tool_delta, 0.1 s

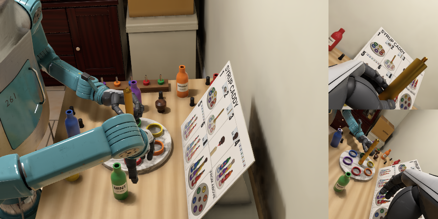R -84 763 714, 0 100 0, 28 0 96, 60, tips 15 9 124, 21 84 125, 4 84 125. L -140 893 1051, 27 5 -96, -96 0 -27, 19, tips 16 -31 124, 21 -65 125, 5 -66 125. Base. Camera 1026, -2 64 77, 100 4 0

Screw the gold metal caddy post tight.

R506512498500500496501t500500500i500499500m500499500 L499500499500500500485t502483494i499512496m499505498 B500500500
